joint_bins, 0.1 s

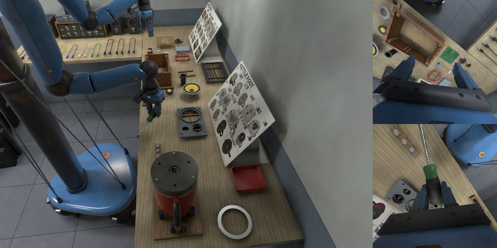R joints 1 -7 100 -1 -93 -45, 395 -221 122, 0 -1 -100, -70 71 -1, 33. L joints 12 18 96 0 -114 -3, 521 308 271, 0 0 -100, -16 99 0, 94. Torso joints 827. Base. Camera 234 -1017 841, 26 66 -70, 93 -37 0

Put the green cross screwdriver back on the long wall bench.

118 126 127 129 132 120 72 128 128 128 128 128 128 255 128 128 128 128
